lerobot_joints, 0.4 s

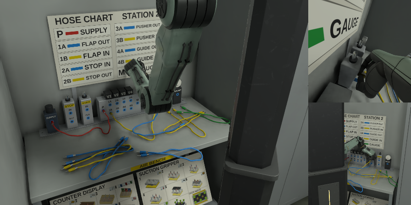R joints 54 25 71 -36 -80 92, 364 -586 89, 17 -20 -96, -76 -65 0, 0, tips 18 43 129, 24 71 133, 8 54 76, -14 52 67. Torso joints 761. Base. Camera -57 642 733, 28 -84 -46, -95 -32 0
{"j1.pos": 53.7, "j2.pos": 25.4, "j3.pos": 71.0, "j4.pos": -36.4, "j5.pos": -80.3, "j6.pos": 92.2, "grip.pos": 0, "thumb_x.pos": 17.6, "thumb_y.pos": 43.1, "thumb_z.pos": 128.8, "index_x.pos": 23.7, "index_y.pos": 71.2, "index_z.pos": 133.0, "middle_x.pos": 8.3, "middle_y.pos": 53.8, "middle_z.pos": 75.9, "ring_x.pos": -14.2, "ring_y.pos": 52.3, "ring_z.pos": 66.9, "t1.pos": 761.1, "forward.pos": 0.0, "left.pos": 0.0, "turn_left.pos": 0.0}

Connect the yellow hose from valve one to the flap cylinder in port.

{"j1.pos": 53.7, "j2.pos": 25.1, "j3.pos": 71.3, "j4.pos": -36.4, "j5.pos": -80.3, "j6.pos": 92.2, "grip.pos": 6, "thumb_x.pos": 21.9, "thumb_y.pos": 38.4, "thumb_z.pos": 128.8, "index_x.pos": 23.5, "index_y.pos": 75.1, "index_z.pos": 130.6, "middle_x.pos": 8.3, "middle_y.pos": 53.0, "middle_z.pos": 86.8, "ring_x.pos": -13.2, "ring_y.pos": 49.7, "ring_z.pos": 76.5, "t1.pos": 761.0, "forward.pos": 0.1, "left.pos": 0.0, "turn_left.pos": 0.0}
